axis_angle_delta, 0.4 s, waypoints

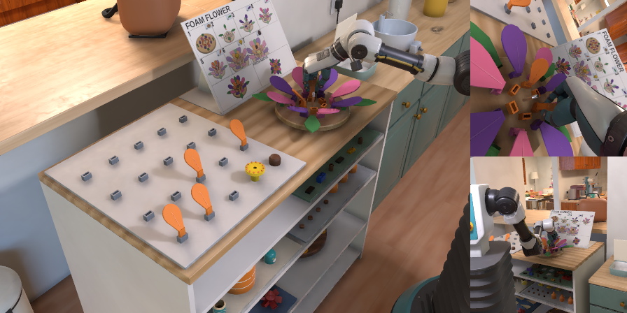R 601 -352 65, 11 -25 -96, 99 15 7, 4, tips 15 33 124, 16 58 126, 7 45 63, -10 43 56, -22 42 50. Base. Camera 613 987 774, 14 -79 -59, -99 -16 -2

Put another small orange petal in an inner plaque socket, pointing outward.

position: -0.1 0.4 -0.5; rotation: -0.93 0.38 0.00 4.3; gripper: 0.0; thumb: 0.4 1.8 -0.6; index: 0.3 -1.9 -0.8; middle: 0.0 0.0 0.1; ring: 0.0 0.0 0.0; little: 0.0 0.0 0.0
base: 0.0 0.0 0.0
